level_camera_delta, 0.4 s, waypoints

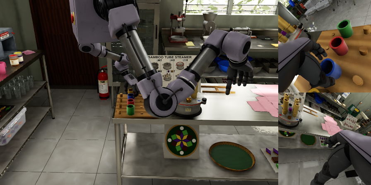R 375 392 888, 0 100 0, 60 0 80, 96, tips 15 -12 123, 26 105 124, 5 106 125, -16 106 122, -40 102 103. L -55 734 1534, -1 100 -1, -75 0 66, 62, tips 15 -9 125, 24 -85 126, 5 -85 125, -11 -40 66, -27 -38 59. Base. Camera 806, 0 43 90, 100 0 0

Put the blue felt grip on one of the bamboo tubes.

Rt500500500i500500500r500500500 L500513500500500500501t500501500i500500500m500500500r500500500l500500500
